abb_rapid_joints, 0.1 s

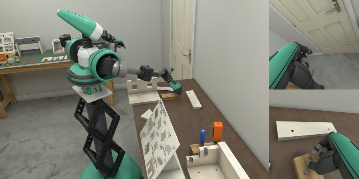R joints 65 11 -89 40 -144 75 -58, 628 -204 43, 17 4 -98, 27 -96 0, 8, tips 15 30 125, 15 63 125, 6 43 74, -10 40 66, -21 39 60. L joints 61 95 -56 128 61 -57 49, 448 355 338, 17 1 -98, -98 -9 -17, 71, tips 15 12 123, 15 -104 124, 7 -44 74, -10 -40 66, -21 -39 59. Torso joints 398. Base. Camera -518 -1338 971, 47 74 -48, 82 -57 -8
T_ROB_R: MoveAbsJ [65.2,10.9,-88.5,39.6,-143.9,74.8,-58.4], vmax, fine, tool0;
T_ROB_R: g_MoveTo 8.5;
T_ROB_R: Set_thumb [15.2,30.0,124.7];
T_ROB_R: Set_index [15.2,63.5,125.0];
T_ROB_R: Set_middle [6.4,43.5,74.1];
T_ROB_R: Set_ring [-9.7,40.1,66.2];
T_ROB_R: Set_little [-21.1,38.8,59.7];
T_ROB_L: MoveAbsJ [61.4,95.0,-56.3,127.8,61.5,-57.0,48.6], vmax, fine, tool0;
T_ROB_L: g_MoveTo 71.1;
T_ROB_L: Set_thumb [15.4,12.4,122.6];
T_ROB_L: Set_index [15.4,-103.8,124.4];
T_ROB_L: Set_middle [6.5,-43.6,73.8];
T_ROB_L: Set_ring [-10.0,-39.8,65.9];
T_ROB_L: Set_little [-21.3,-39.1,59.2];
Set_torso [397.7];
Set_base [0.0,0.0,0.0];

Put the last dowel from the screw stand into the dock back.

T_ROB_R: MoveAbsJ [65.2,10.8,-88.6,39.3,-143.9,74.6,-58.4], vmax, fine, tool0;
T_ROB_R: g_MoveTo 9.7;
T_ROB_R: Set_thumb [15.2,28.9,125.2];
T_ROB_R: Set_index [14.8,64.0,125.0];
T_ROB_R: Set_middle [6.3,42.8,74.2];
T_ROB_R: Set_ring [-9.8,40.2,65.8];
T_ROB_R: Set_little [-20.6,38.6,59.2];
T_ROB_L: MoveAbsJ [61.4,95.0,-56.3,127.7,61.5,-57.0,48.5], vmax, fine, tool0;
T_ROB_L: g_MoveTo 70.9;
T_ROB_L: Set_thumb [15.3,12.4,122.6];
T_ROB_L: Set_index [15.4,-105.5,123.6];
T_ROB_L: Set_middle [6.6,-44.0,73.1];
T_ROB_L: Set_ring [-10.1,-39.9,65.5];
T_ROB_L: Set_little [-21.0,-39.1,59.1];
Set_base [0.0,-0.2,0.0];
